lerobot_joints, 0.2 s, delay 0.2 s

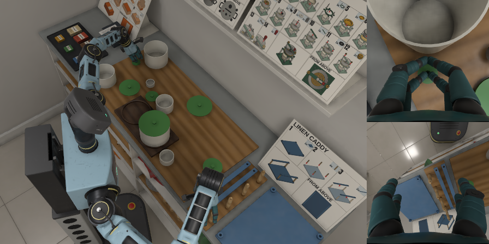R joints 102 61 -80 112 -77 106 143, 420 -248 275, 0 0 -100, 0 100 0, 112, tips 19 -66 131, 19 66 131, -19 66 131, -19 -66 131. L joints 57 91 -90 43 -41 56 -155, 336 754 50, 41 -1 -91, -2 -100 0, 0, tips 19 4 129, 19 -5 130, -19 -8 132, -19 8 132. Torso joints 678. Base. Camera 189 -650 1492, 17 53 -83, 97 -25 4
{"right_j1.pos": 102.1, "right_j2.pos": 61.4, "right_j3.pos": -80.5, "right_j4.pos": 111.9, "right_j5.pos": -76.7, "right_j6.pos": 106.4, "right_j7.pos": 142.8, "right_grip.pos": 100, "right_thumb_x.pos": 18.6, "right_thumb_y.pos": -65.9, "right_thumb_z.pos": 131.1, "right_index_x.pos": 18.6, "right_index_y.pos": 65.7, "right_index_z.pos": 131.2, "right_middle_x.pos": -18.6, "right_middle_y.pos": 65.7, "right_middle_z.pos": 131.2, "right_ring_x.pos": -18.6, "right_ring_y.pos": -65.7, "right_ring_z.pos": 131.2, "left_j1.pos": 57.1, "left_j2.pos": 90.7, "left_j3.pos": -90.1, "left_j4.pos": 43.0, "left_j5.pos": -41.0, "left_j6.pos": 56.0, "left_j7.pos": -154.9, "left_grip.pos": 0, "left_thumb_x.pos": 18.6, "left_thumb_y.pos": 4.1, "left_thumb_z.pos": 129.4, "left_index_x.pos": 18.6, "left_index_y.pos": -5.1, "left_index_z.pos": 130.3, "left_middle_x.pos": -18.6, "left_middle_y.pos": -7.8, "left_middle_z.pos": 132.1, "left_ring_x.pos": -18.6, "left_ring_y.pos": 8.0, "left_ring_z.pos": 132.0, "t1.pos": 678.2, "forward.pos": 0.0, "left.pos": 0.0, "turn_left.pos": 0.0}

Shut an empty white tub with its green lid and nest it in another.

{"right_j1.pos": 102.1, "right_j2.pos": 61.5, "right_j3.pos": -80.4, "right_j4.pos": 111.9, "right_j5.pos": -76.7, "right_j6.pos": 106.4, "right_j7.pos": 142.8, "right_grip.pos": 100, "right_thumb_x.pos": 18.6, "right_thumb_y.pos": -65.8, "right_thumb_z.pos": 131.2, "right_index_x.pos": 18.6, "right_index_y.pos": 65.7, "right_index_z.pos": 131.2, "right_middle_x.pos": -18.6, "right_middle_y.pos": 65.7, "right_middle_z.pos": 131.2, "right_ring_x.pos": -18.6, "right_ring_y.pos": -65.7, "right_ring_z.pos": 131.2, "left_j1.pos": 62.1, "left_j2.pos": 98.5, "left_j3.pos": -77.6, "left_j4.pos": 51.9, "left_j5.pos": -57.8, "left_j6.pos": 65.3, "left_j7.pos": -144.1, "left_grip.pos": 0, "left_thumb_x.pos": 18.6, "left_thumb_y.pos": -19.1, "left_thumb_z.pos": 113.8, "left_index_x.pos": 18.6, "left_index_y.pos": 30.1, "left_index_z.pos": 101.9, "left_middle_x.pos": -18.6, "left_middle_y.pos": 31.5, "left_middle_z.pos": 101.6, "left_ring_x.pos": -18.6, "left_ring_y.pos": -31.3, "left_ring_z.pos": 101.6, "t1.pos": 678.3, "forward.pos": -0.1, "left.pos": -0.1, "turn_left.pos": 0.0}
